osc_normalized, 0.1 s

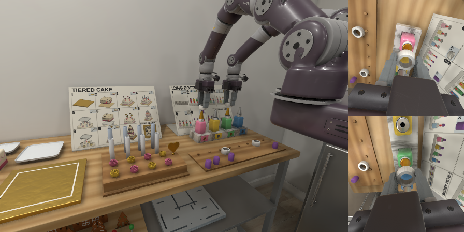R 537 -37 194, 0 0 -100, 99 15 0, 37. L 528 143 196, 0 0 -100, 100 4 0, 37. Base. Camera -160 608 376, 87 -39 -29, -40 -92 3

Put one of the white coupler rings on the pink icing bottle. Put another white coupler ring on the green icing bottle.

[-0.003, 0.001, -0.027, 0.000, 0.000, 0.000, 0.99, 0.006, 0.000, -0.031, 0.000, 0.000, 0.000, 0.42, 0.000, 0.000, 0.000]
